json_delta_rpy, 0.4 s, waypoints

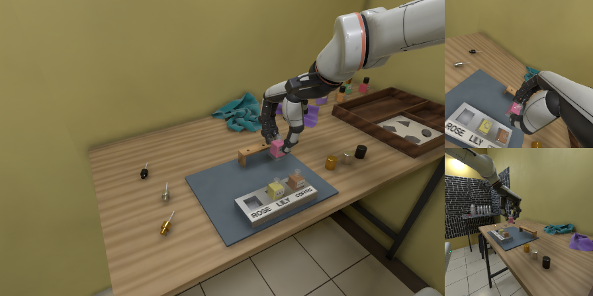R 544 1 148, -1 0 -100, 100 4 0, 29, tips 21 41 176, 34 92 178, 9 92 178, -14 60 80, -31 59 73. Camera 112 348 513, 75 -33 -58, -42 -91 -3

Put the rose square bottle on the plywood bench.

{"arm": {"position": {"x": 66.0, "y": -144.1, "z": -4.7}, "rotation": {"roll": -0.3, "pitch": -0.2, "yaw": -0.1}, "grip": 0.11, "thumb": {"thumb_x": 1.0, "thumb_y": 10.2, "thumb_z": -2.9}, "index": {"index_x": -0.9, "index_y": -6.0, "index_z": -1.6}, "middle": {"middle_x": -0.2, "middle_y": -4.7, "middle_z": -1.6}, "ring": {"ring_x": 0.0, "ring_y": 2.0, "ring_z": -1.0}, "little": {"little_x": 0.6, "little_y": 0.0, "little_z": 0.1}}}
